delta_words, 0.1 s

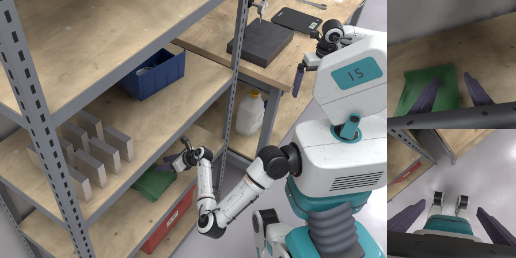R 473 953 1117, 0 100 0, 98 0 18, 128. L -99 1381 1099, -69 65 33, 53 14 84, 62. Camera 1949, 2 72 69, 100 -3 0

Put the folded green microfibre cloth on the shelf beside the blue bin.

R right 0 L down 15 tipaway 0
